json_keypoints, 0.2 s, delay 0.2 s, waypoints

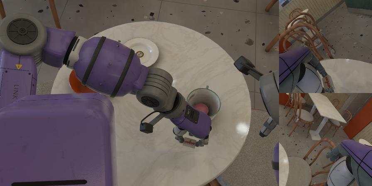R 580 40 1084, 0 0 -100, 100 0 0, 96, tips 15 -12 123, 21 106 124, 4 106 125, -13 107 122. L 499 174 812, 0 0 -100, -65 76 0, 15, tips 15 -25 124, 15 -67 126, 7 -43 67, -10 -41 59. Camera 188 -54 1654, 29 43 -85, 82 -57 0
{"right": {"points": [580.1, 40.2, 1204.1, 522.2, 40.2, 1084.1, 638.2, 40.2, 1084.2], "thumb": [14.9, -11.9, 123.1], "index": [21.1, 105.6, 124.2], "middle": [3.9, 106.2, 125.3], "ring": [-12.6, 106.7, 121.6]}, "left": {"points": [499.0, 173.7, 932.1, 488.0, 187.3, 812.1, 510.8, 160.6, 812.1], "thumb": [15.1, -25.0, 124.4], "index": [14.9, -66.9, 125.5], "middle": [6.6, -43.3, 66.9], "ring": [-10.0, -40.7, 58.6]}}

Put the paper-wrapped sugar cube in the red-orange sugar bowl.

{"right": {"points": [580.2, 40.0, 1204.1, 522.3, 40.1, 1084.0, 638.3, 40.0, 1084.1]}, "left": {"points": [481.6, 218.3, 934.1, 475.0, 226.2, 814.1, 488.1, 210.8, 814.1], "thumb": [15.8, -36.8, 121.8], "index": [16.8, -55.7, 123.1], "middle": [6.6, -44.3, 63.1], "ring": [-10.0, -42.4, 56.1]}}
